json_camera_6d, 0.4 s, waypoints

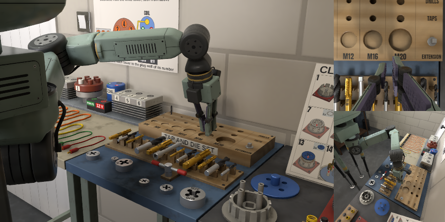R 110 41 949, 17 84 51, 79 19 -58, 11. Base. Camera 416, 1 -95 -30
{"arm": {"position": [0.110, 0.041, 0.949], "rotation": [0.589, -0.502, 0.633, 0.790, 0.190, -0.583], "gripper": 0.011}, "base": [0.000, 0.000, 0.000]}

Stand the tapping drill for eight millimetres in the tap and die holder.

{"arm": {"position": [0.168, 0.075, 0.855], "rotation": [0.605, -0.080, 0.792, 0.789, 0.190, -0.584], "gripper": 0.011}, "base": [0.000, 0.000, 0.000]}
